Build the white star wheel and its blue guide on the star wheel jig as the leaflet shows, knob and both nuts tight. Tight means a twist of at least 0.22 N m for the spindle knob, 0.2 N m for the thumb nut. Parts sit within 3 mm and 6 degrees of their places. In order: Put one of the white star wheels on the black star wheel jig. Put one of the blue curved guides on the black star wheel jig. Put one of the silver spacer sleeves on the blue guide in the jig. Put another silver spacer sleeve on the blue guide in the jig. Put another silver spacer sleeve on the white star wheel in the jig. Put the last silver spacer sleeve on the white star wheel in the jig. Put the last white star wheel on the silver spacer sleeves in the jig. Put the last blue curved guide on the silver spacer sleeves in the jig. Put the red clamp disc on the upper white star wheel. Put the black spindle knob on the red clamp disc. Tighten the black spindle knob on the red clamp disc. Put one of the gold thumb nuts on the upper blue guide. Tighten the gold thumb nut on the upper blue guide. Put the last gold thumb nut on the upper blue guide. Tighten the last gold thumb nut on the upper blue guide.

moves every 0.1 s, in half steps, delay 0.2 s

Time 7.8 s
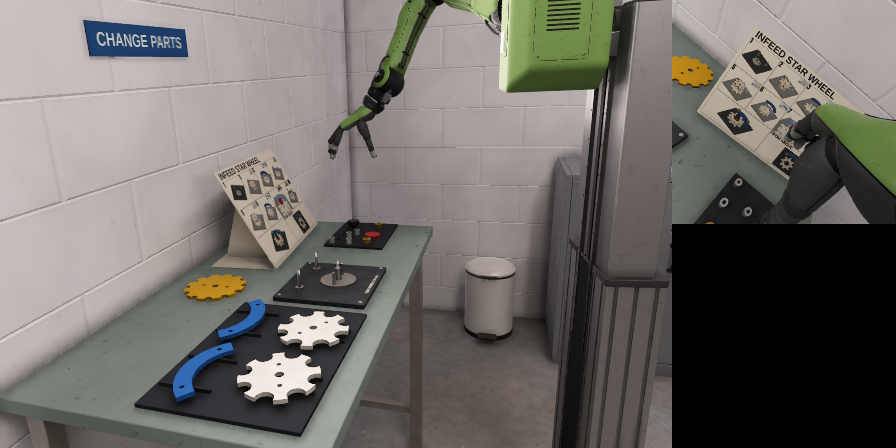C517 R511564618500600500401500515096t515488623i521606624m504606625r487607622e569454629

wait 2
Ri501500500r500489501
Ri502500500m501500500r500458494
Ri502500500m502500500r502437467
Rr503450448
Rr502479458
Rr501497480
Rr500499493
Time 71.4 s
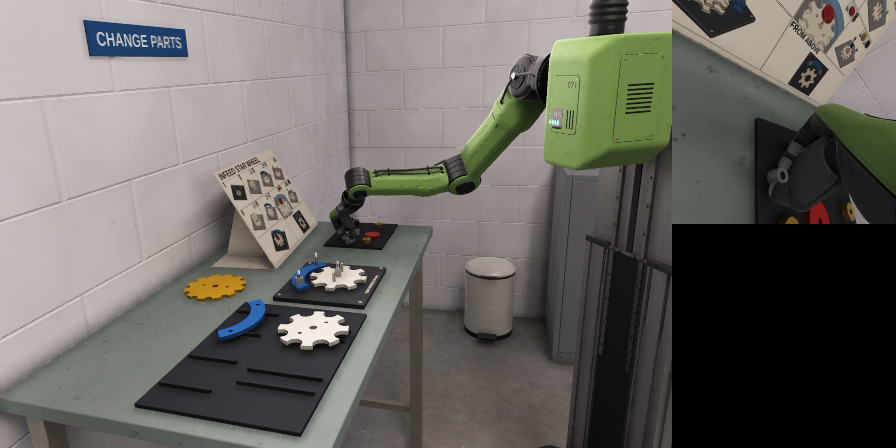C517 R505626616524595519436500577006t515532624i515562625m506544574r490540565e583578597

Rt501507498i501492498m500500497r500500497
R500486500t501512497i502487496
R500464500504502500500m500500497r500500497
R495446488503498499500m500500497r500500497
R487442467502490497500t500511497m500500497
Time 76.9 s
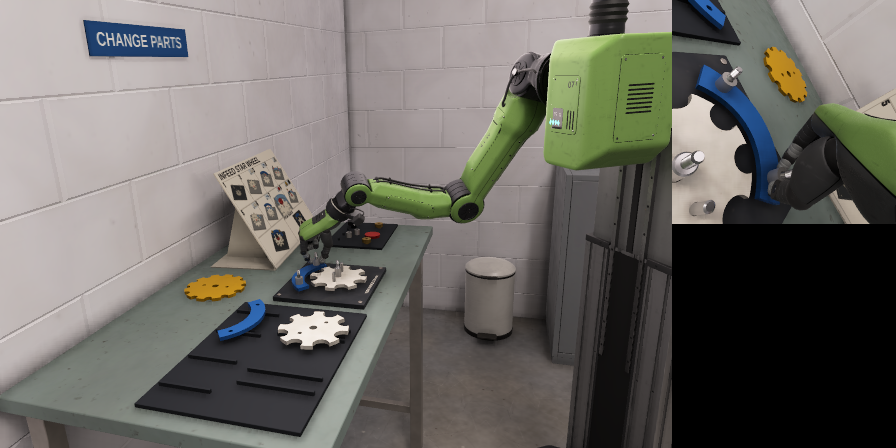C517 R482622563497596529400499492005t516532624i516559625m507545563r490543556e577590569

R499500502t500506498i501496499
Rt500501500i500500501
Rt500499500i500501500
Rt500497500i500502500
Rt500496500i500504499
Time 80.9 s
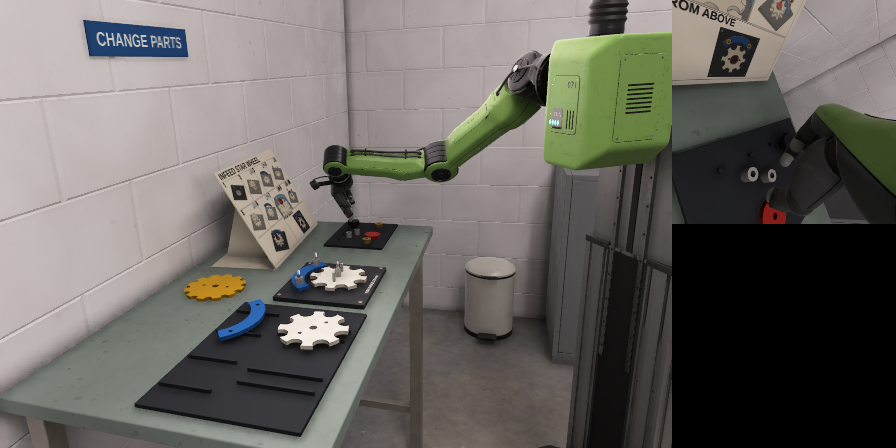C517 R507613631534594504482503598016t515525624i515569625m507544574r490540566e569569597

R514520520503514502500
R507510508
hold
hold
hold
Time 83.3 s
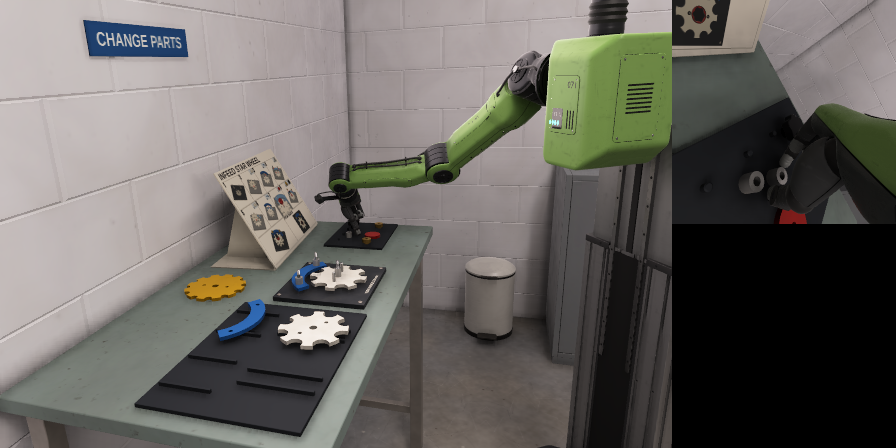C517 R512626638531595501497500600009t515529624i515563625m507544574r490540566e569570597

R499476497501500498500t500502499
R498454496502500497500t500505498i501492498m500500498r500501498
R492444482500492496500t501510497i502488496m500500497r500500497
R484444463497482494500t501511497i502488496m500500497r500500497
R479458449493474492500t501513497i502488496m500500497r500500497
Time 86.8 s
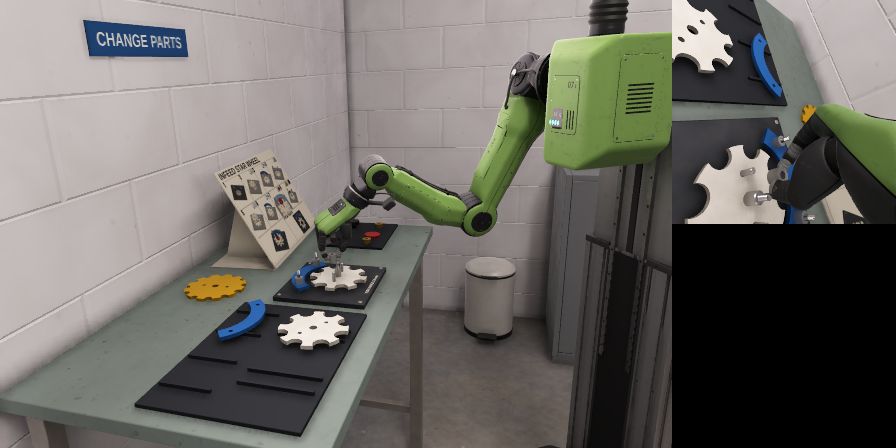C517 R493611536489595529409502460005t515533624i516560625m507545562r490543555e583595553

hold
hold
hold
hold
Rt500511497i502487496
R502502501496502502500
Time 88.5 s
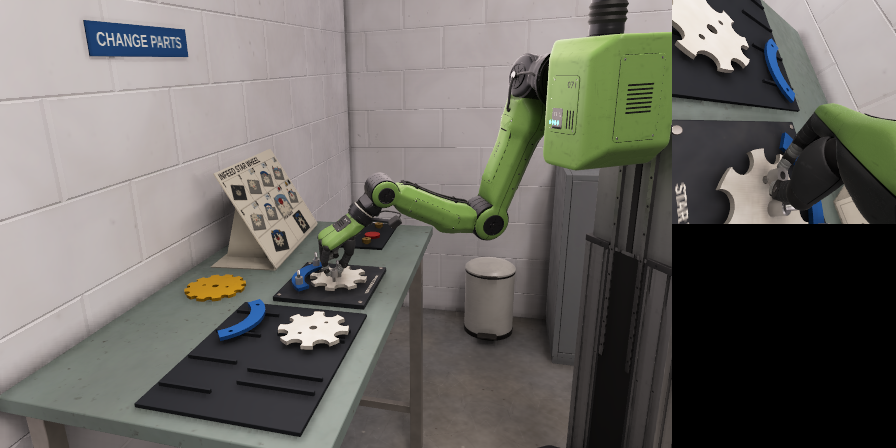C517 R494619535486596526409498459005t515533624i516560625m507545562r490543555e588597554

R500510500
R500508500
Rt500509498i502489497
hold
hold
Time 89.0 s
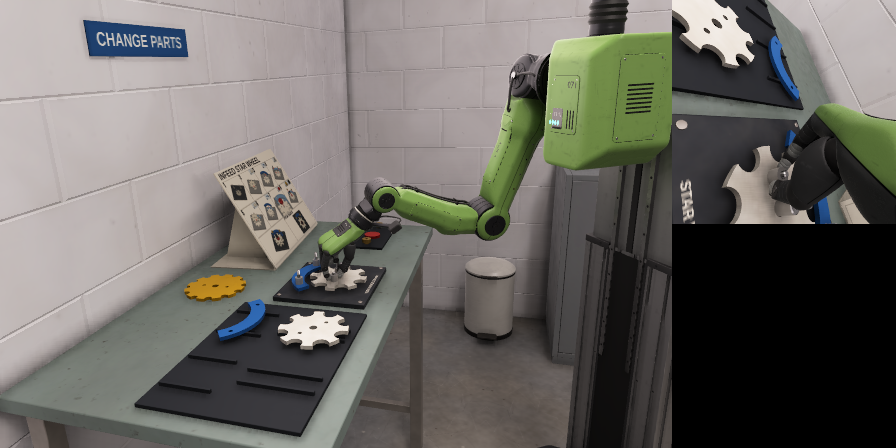C517 R494622535486595526409498459005t516533624i516560625m507545562r490543555e589597554

hold
Rt500507498i501492497
Rt500502499i500497499
Rt500499500i500501500
Rt500498500i500502500
Rt500497500i500503500
Rt500496500i500504500
Rt500494500i500506500m500499505r500498504
R500500500500500500500i499505500m500499504r500497506
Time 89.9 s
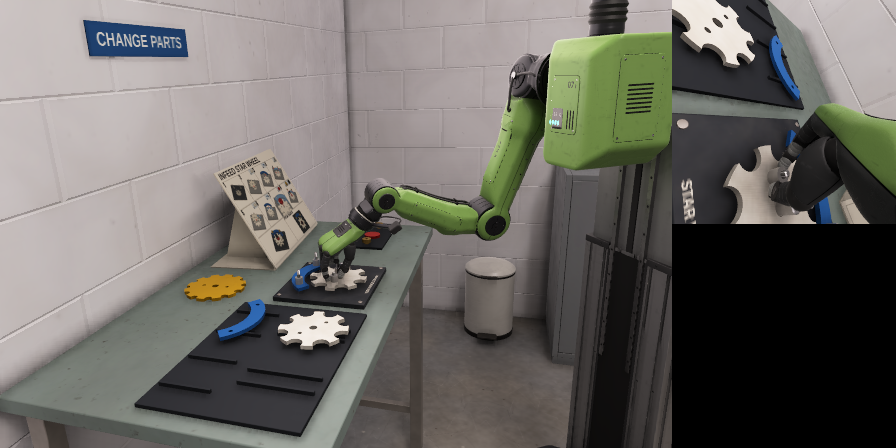C517 R494622535486595526409498459009t515530624i516563625m507545562r490543555e589597554

Rm500500506r500497507
Rt500499500m499500506r500499506
Rm499501504r500500504
R500498500m500500502
R500492500m500500502r500500501
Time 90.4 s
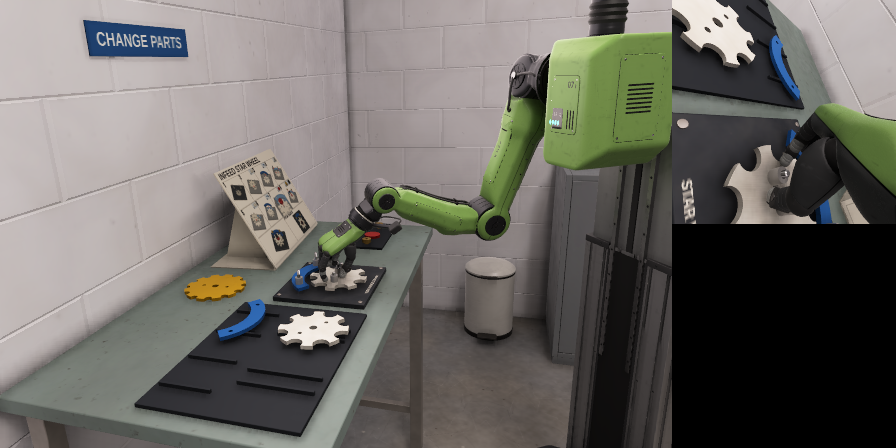C517 R494622535486595526409498459017t515525624i515569626m507544569r490540563e589597554

R500474500m500500502r500500501
R501456503500502500500m500500502
R499446513500510496500m500500502
R499450530498520492500
R496464544497528489500m500499501
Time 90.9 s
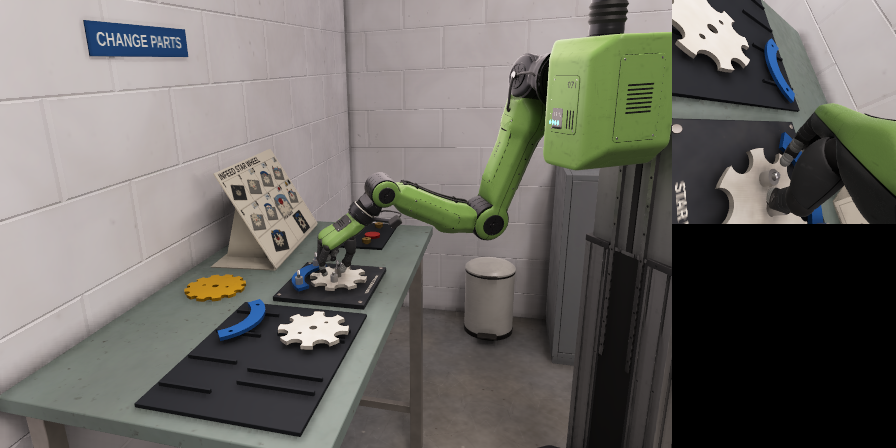C517 R494617535486595526409498459017t515525624i515569626m506544572r490540566e587597554

R494482554496532486500
R494494561499536486500
R498498563498536487500
R499500562499536490500
R498500563501536491500
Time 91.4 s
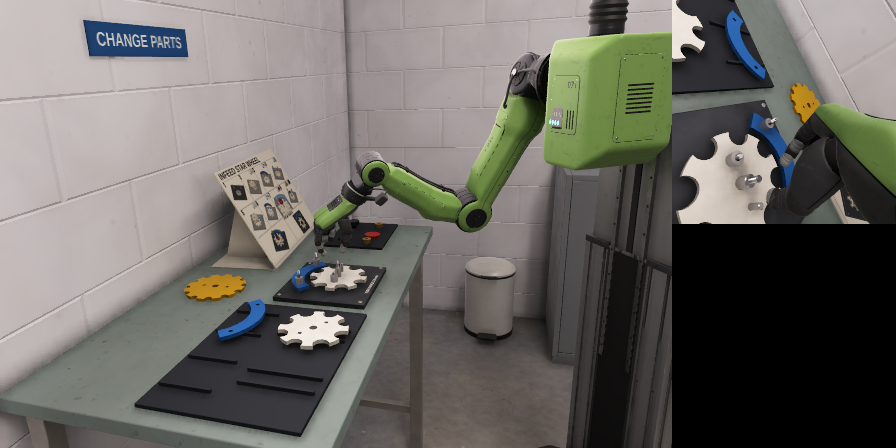C517 R494610547502597526402507483017t515525624i515569626m506543574r490540566e579593561

R497500565501536491500
R500500564501536494500
R501500566501536494500
R502500568503536495500
R502500568502536497500
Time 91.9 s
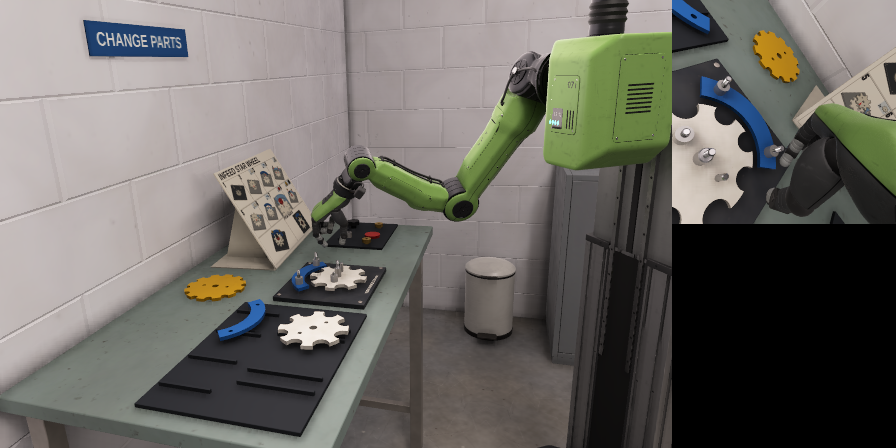C517 R494610563518596522402514515017t515525624i515569626m506543574r490540566e574588570

R503500567504538498500
R504500565503538499500
R504502565503536499500
R506502566504536500500
R508502567504536500500
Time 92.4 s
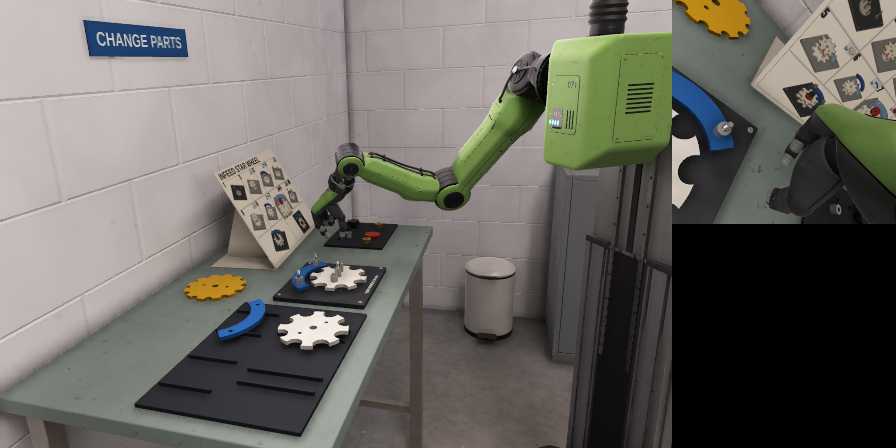C517 R495610579527595515414517547017t515525624i515569626m506543574r490540566e571583578

R509502568504536500500
R510504566505536503500
R510502566505538503500
R513502565505536503500
R512502567507536504500
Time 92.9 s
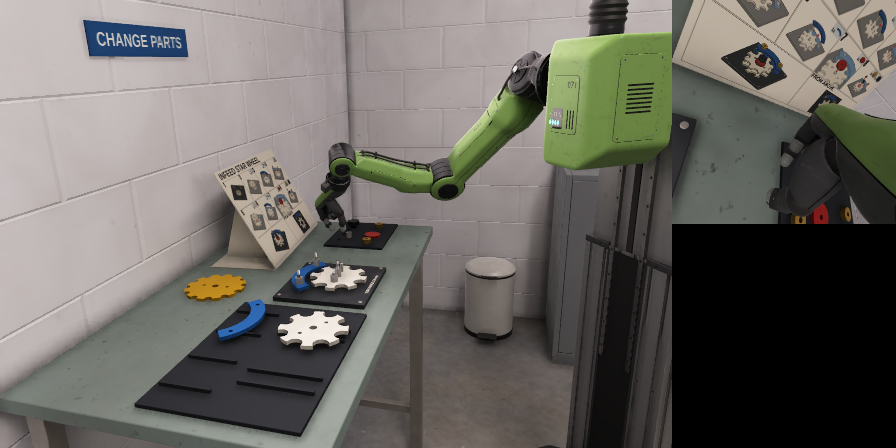C517 R497611598530595509436514576017t515525624i515569626m506543574r490540566e569577587

R513504565506536506500
R514502564508536507500
R517504563508536507500
R518508561508534507500
R518510561508534507500
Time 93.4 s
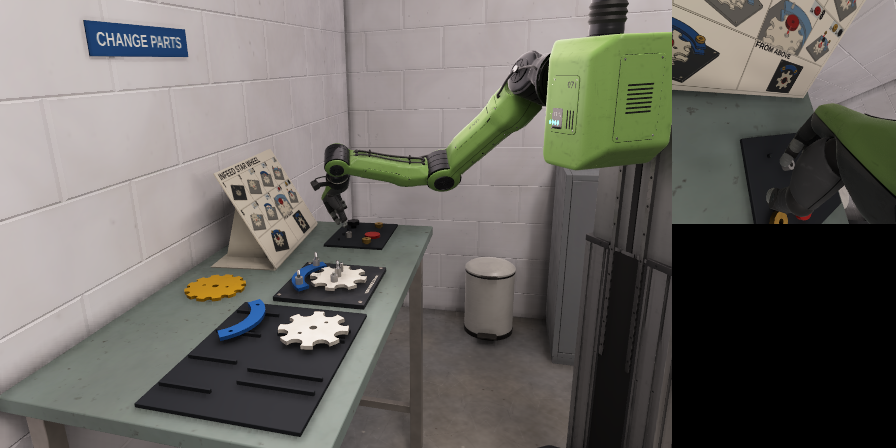C517 R500612615528596504465507593017t515525624i515569626m506543574r490540566e569573593

R516512556508532507500
R516514548508528507500
R515520539506522506500
R513524529504516505500
R508514514
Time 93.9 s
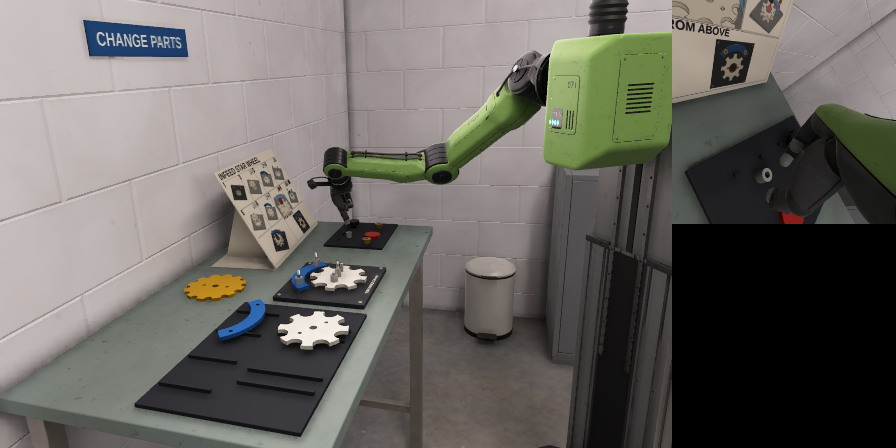C517 R504616629523597502492500600017t515525624i515569626m506543574r490540566e569570596

R502504504
R500500500500500500500
hold
hold
R499518497499500502500
R499536497498498503500
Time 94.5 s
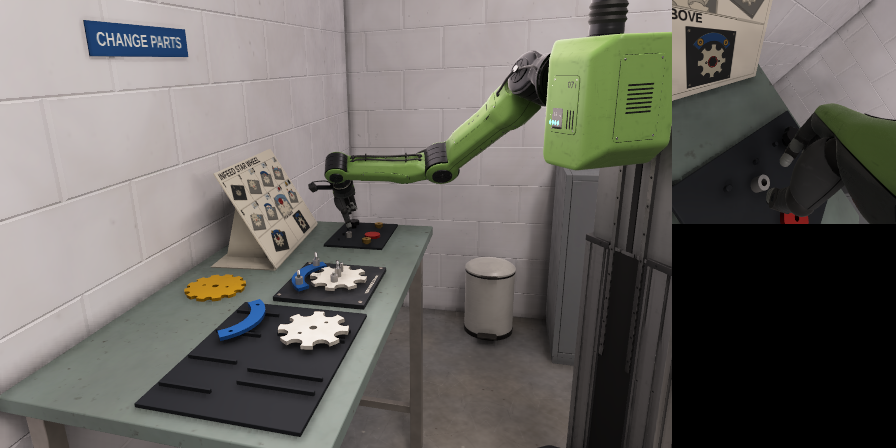C517 R505618632522598502498498600017t515525624i515569626m506543574r490540566e569570596

R499542497
R500534500497498501500
R500520500
hold
hold
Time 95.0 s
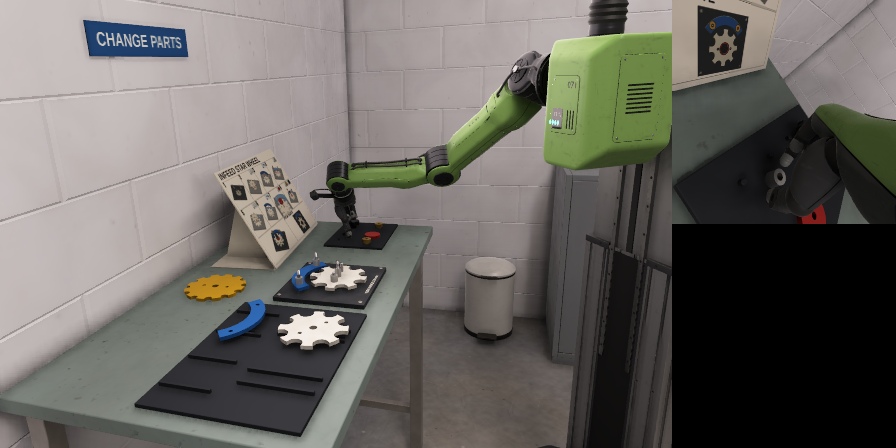C517 R505626631521598500497500600017t515525624i515569626m506543574r490540566e569572595

hold
R502498501t500505500i500494500
R503498502
Rt500505500i500494500
R502496501t500504500i501495500
R500476500503502499500t500504500
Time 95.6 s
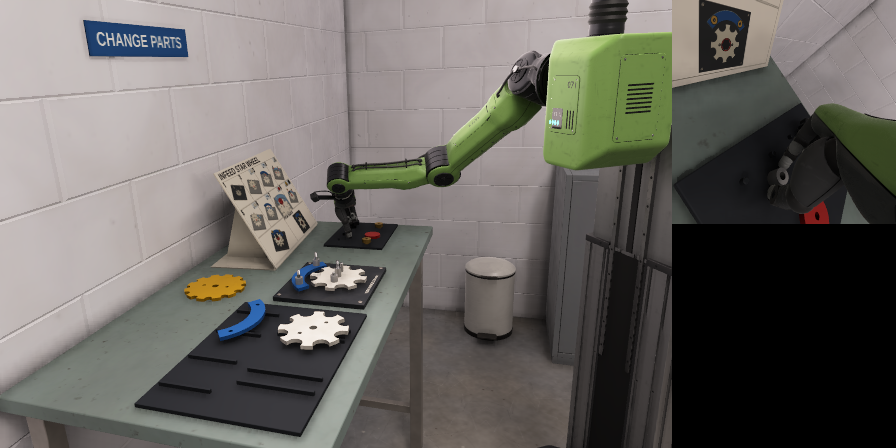C517 R505627631521598501496500600010t515529624i515564626m506543574r490540566e569572595

R498454496504500498500t500504500
R492442482502492497500t500502499i500495498
R487446462499482495500t501506498i501491497m500500498r500500498
R482458443496472495500t501508498i502490497m500500497r500500497
R479472432494466494500t501510497i501491497m500500497r500500497
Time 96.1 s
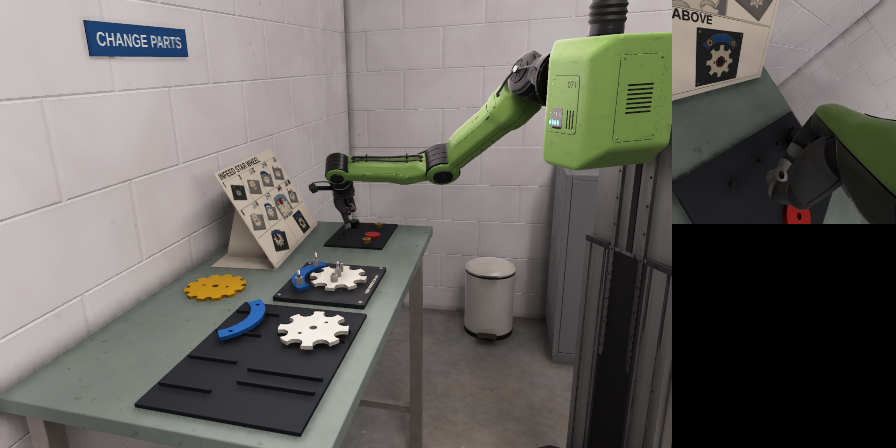C517 R504617629522597503493499600006t515531624i516560625m506543574r490540566e570570596

R481482429492462493500t501508498i501493498m500500497r500500497
R481488429492462493500t500502499m500500497r500500497
R481492429493462496500t500501500i500499500m500500497r500500497
R503502518502510501500t499495502i499506502m500500505r500500505
R512504546t500500501i500502501m500500504r500500504
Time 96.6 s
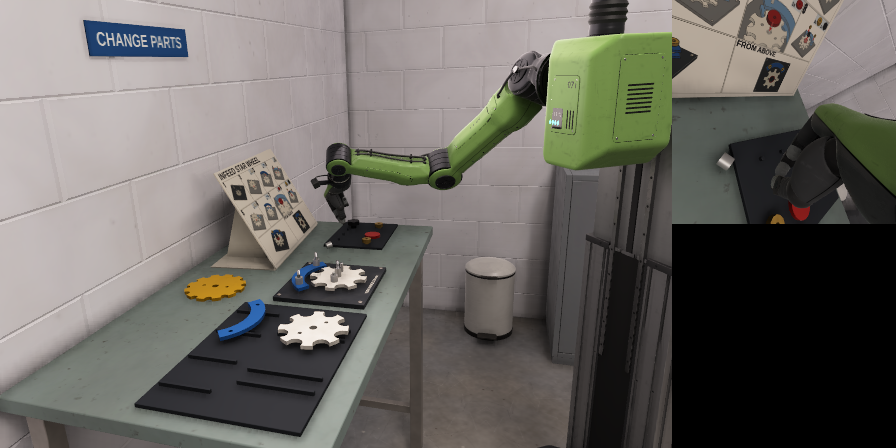C517 R500611612526596505462505592000t516538622i517552623m507543569r490540561e570573593

Rt500505499i500497499m500501500r500501500
Ri501494498m500500497r500500497
Rt500505499m500500497r500500497
R506498501503500499500t500495502i499507502m500500502r500500504
R530494513507498495500m500501503
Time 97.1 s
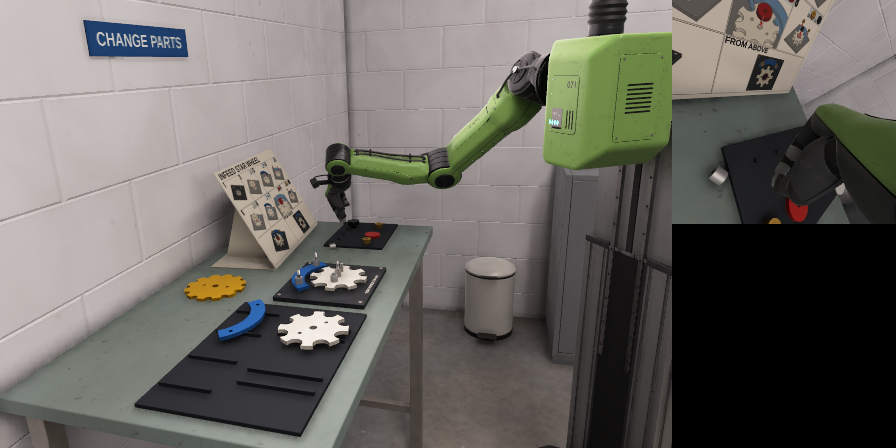C517 R501611616526597504469504595000t516540623i517552623m507544570r490540562e570573594

R553490524514496492500m500500502r500500504
R571492529519494488500m500500502
R580494530521490487500
R583498528522488485500
R583500525522490483500m499500501
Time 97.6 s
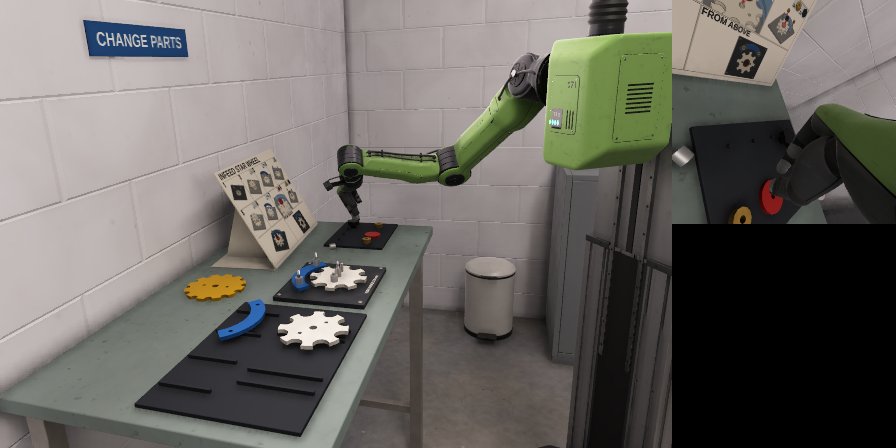C517 R515610622532593519464494593001t516535625i516559625m507544573r490540566e581572602

R576502521517494482500
R559502514512496484500
R532500505
R509498501502500497500
R500500500
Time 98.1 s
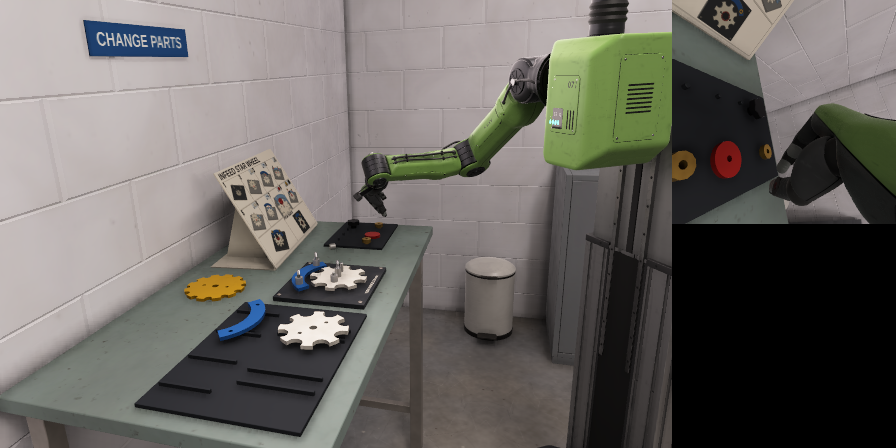C517 R532610627542585533457486589001t516535625i516559625m506544574r490540566e593569610

R500500500
B502500501
B512500505
B527500511
B542501518
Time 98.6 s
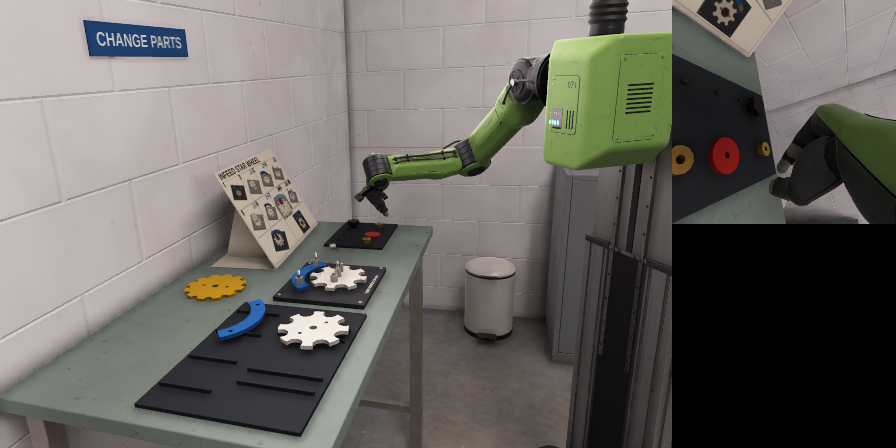C517 R531609627542585533457486589001t516535625i516559625m506544574r490540566e591569610

B551501522
B553501522
B548501519
B536501515
B519500508
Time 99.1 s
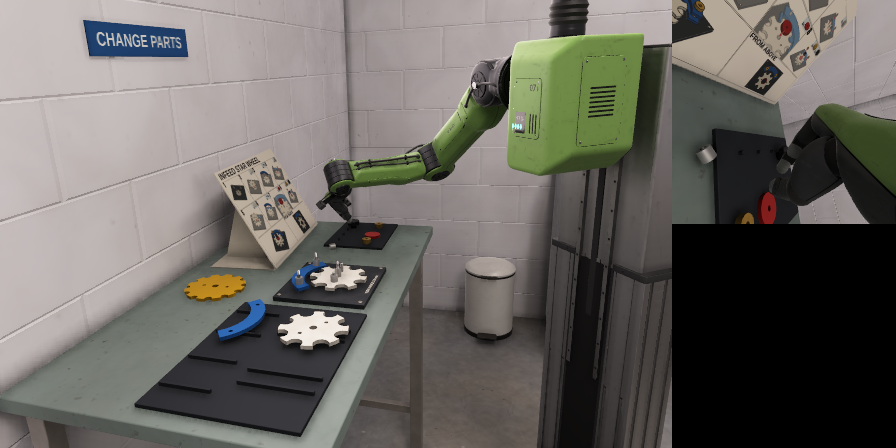C517 R501610613540584536452486586001t516535625i516559625m506544574r490540566e567569602

hold
B499500501
B499500502
hold
hold
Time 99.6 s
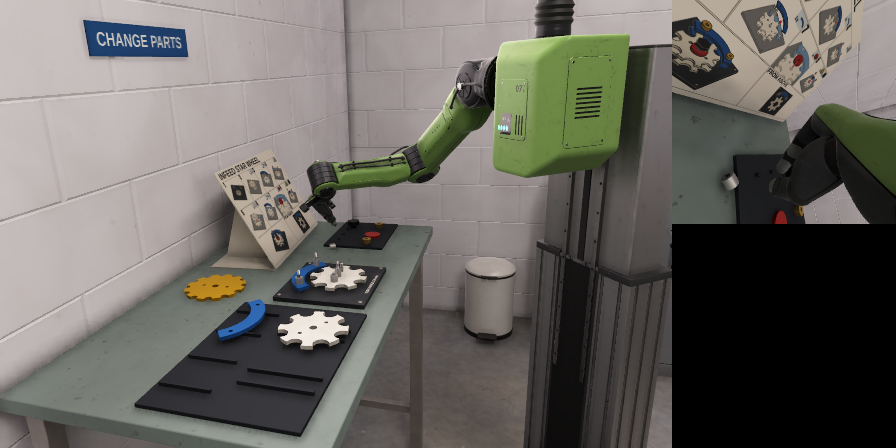C517 R493609608539585537450486585001t516535625i516559625m506544574r490540566e554569597

hold
hold
R503500502500502500500
R499512506498508499500t499491500i499509500
R496524514497516498500t499490500
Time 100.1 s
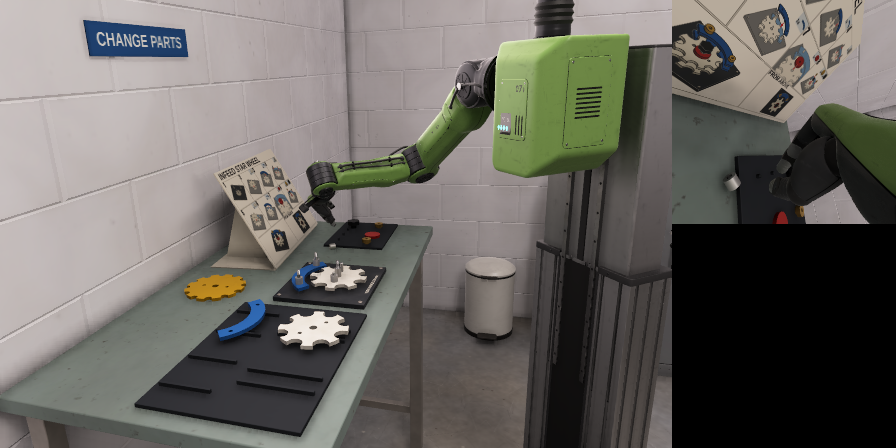C517 R492610608539585537449486585001t516535625i516559625m506544574r490540566e554569597

R497532512495522497500
R500536507493524496500
R501534503493520496500
R499528502495516497500
R500514500
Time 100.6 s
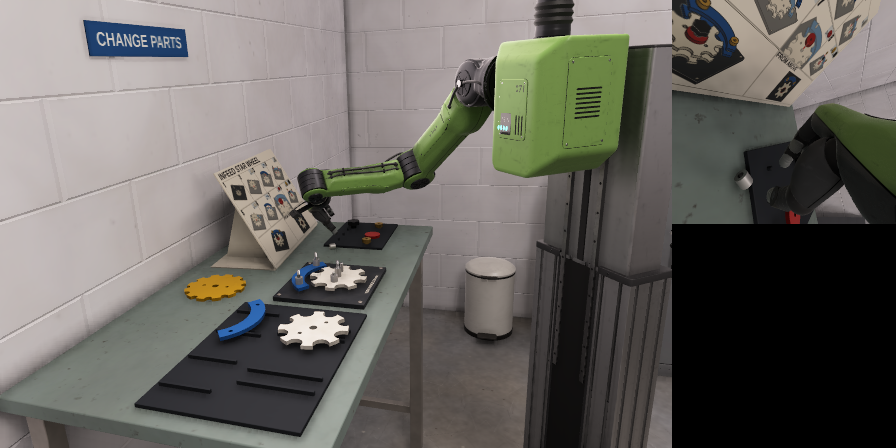C517 R492617610547585526464492593015t515525625i515567625m506544574r490540566e551572592

hold
R500500500500500500500
R500500500
hold
R500502500
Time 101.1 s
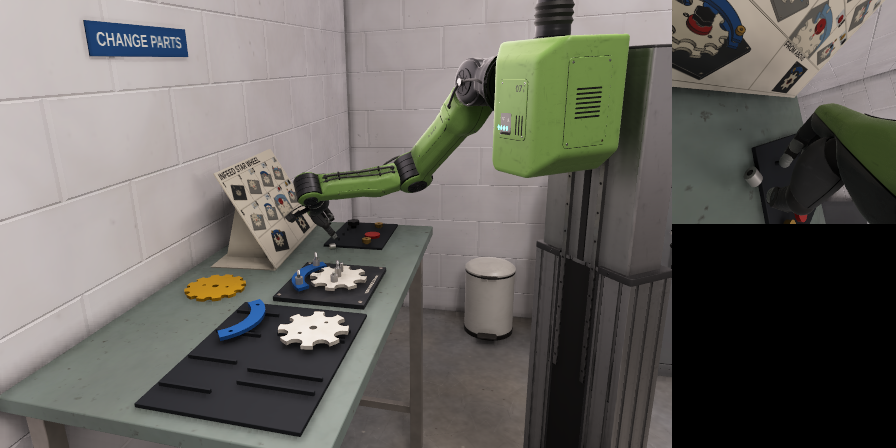C517 R492620610549585521469494595016t515525625i515568625m506544574r490540566e549574590

R498512499499500502500
R498524499496500502500
R498528499
R500524500497500501500
R501520498497500501500
R500518496
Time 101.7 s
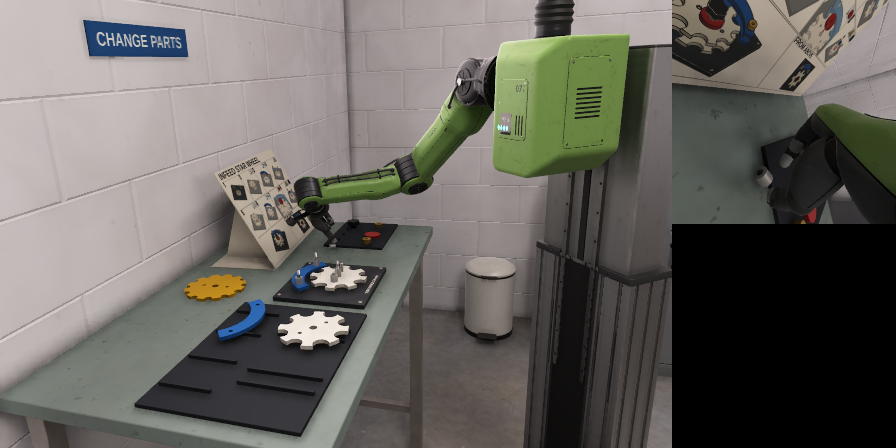C517 R492624610548586520469495595016t515525625i515568625m506544574r490540566e549575588

R500512496497500501500
R500508496
R500506496
R502506497499500502500
hold
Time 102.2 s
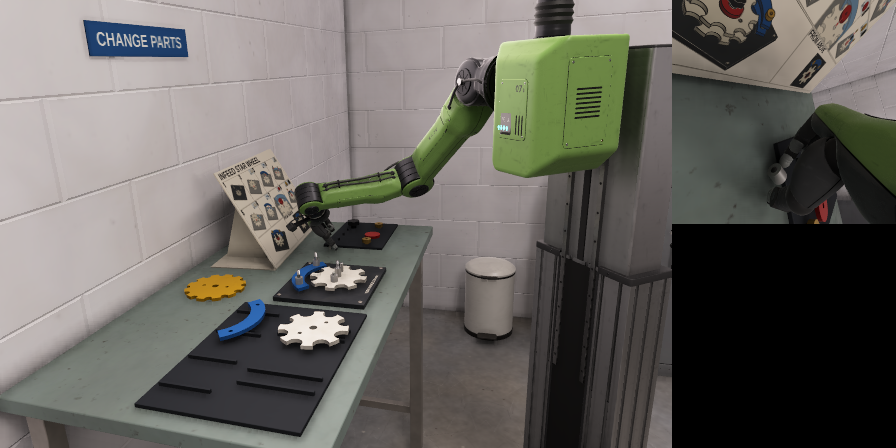C517 R492628609548586518469497595016t515525625i515568625m506544574r490540566e549576587

R501502498
hold
hold
Rt501507500i500496500
R499500502
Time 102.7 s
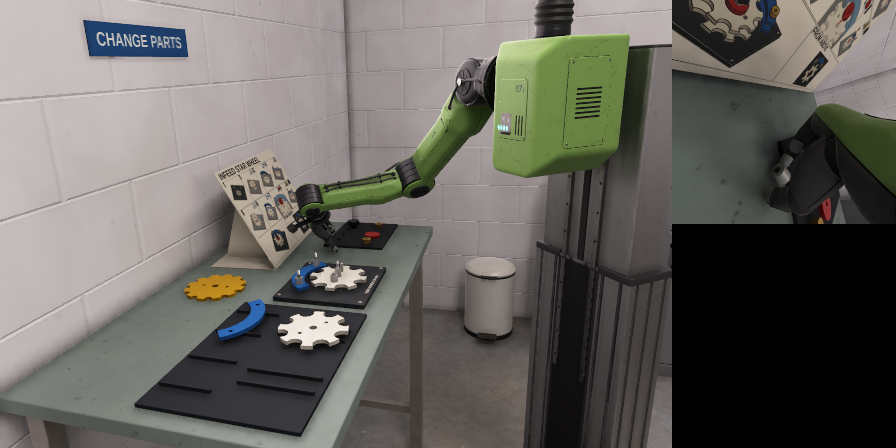C517 R492629608547587518469497595016t515525625i515568625m506544574r490540566e550577587

Rt500507500i500495500
Rt500505500i500495500
Rt500502499i500499499
R502496501t501506498i501495498m500500499r500500499
R500478500503500499500t501510497i501491497m501500497r500500497
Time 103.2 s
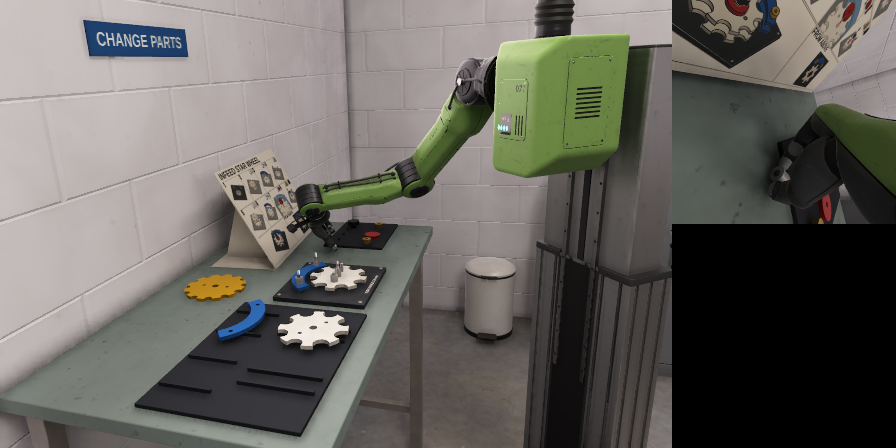C517 R492629608547587518469497595006t514532625i515563626m506544574r490540566e549577587

R499456497505498499500t501506498i501495499
R496444491506492501500t501505499m500500497r500500497
R489444482505486507500m500500497r500500497
R478452471503480515500i500495499m500500497
R466462459498478524500m500500497r500501498
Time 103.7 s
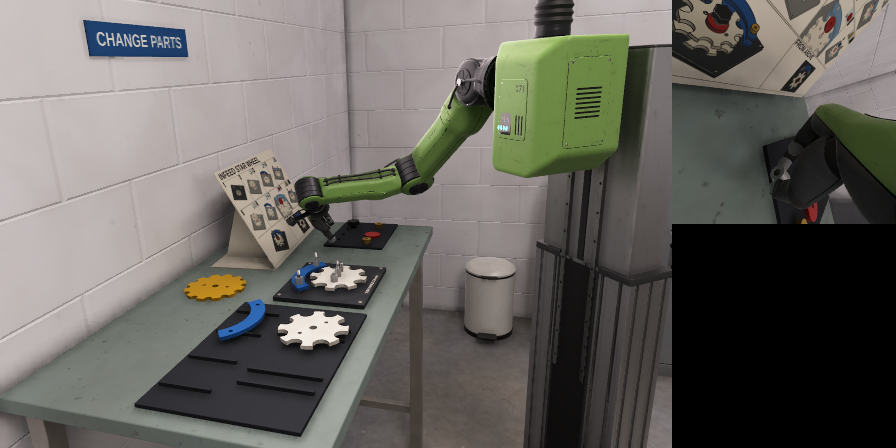C517 R491620607545586522466494594004t515534624i516562625m506544571r490540562e550574590

R455470446493482528500
R447476437487488530500
R443482430481494528500m500500498r500501499
R445488427479498527500
R449490429478496529500
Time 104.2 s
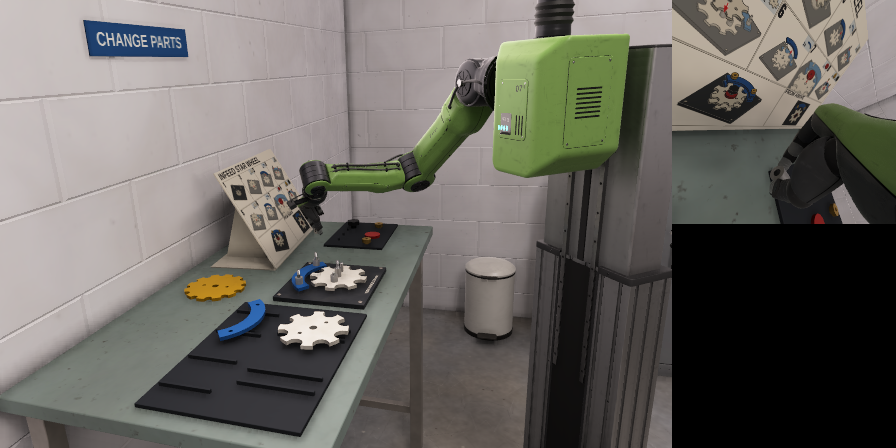C517 R479612595521595522454489588004t515534624i515562625m507544567r490541560e549575588

R457494431480490530500
R463494432482488531500
R466496432480488530500
R468498431478488529500
R469500429478486529500
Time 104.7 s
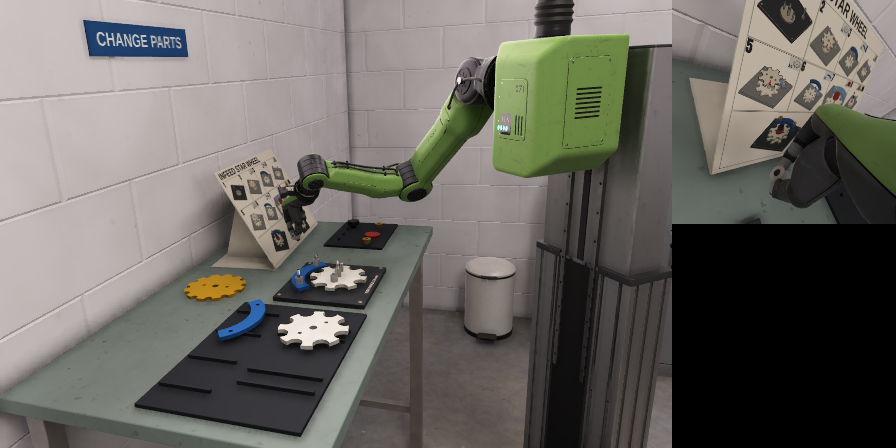C517 R468610578497600507451492587004t515534624i515562625m507544566r490542559e548579583

R471502430477486528500
R471500430477486528500t500506498i501494498
R473500431476486525500t500507498i501493498r500500499
R475502432476486525500t500506498i501494498
R478504434476486525500t500505499i501495499
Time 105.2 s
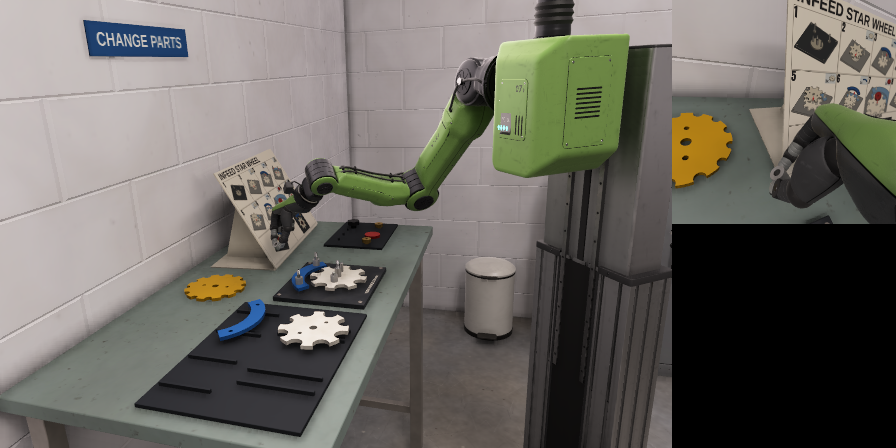C517 R458609560472595486443495582004t515534624i515562625m507544566r490542559e551584578

R483504434474486524500
R485504434474486524500t500507498i501493498m500500499
R487504435473486523500t501509497i501492497r500501499
R489506436473486523500t501510497i501490497m500501498r500501498
R489506438474486524500t501511497i501490497
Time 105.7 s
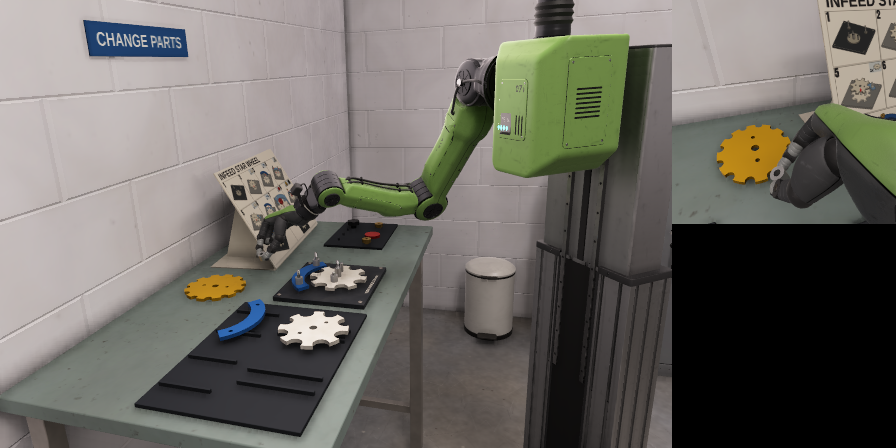C517 R452609541455581462433498575004t514534624i516561625m507544566r490542558e555589572

R493506440475486523500t501512496i502488496
R495504444476488521500m500500499
R498504452477490519500
R501502462482492515500t501507498i501492498r500500499
R501502478491496508500t501506498i501494498
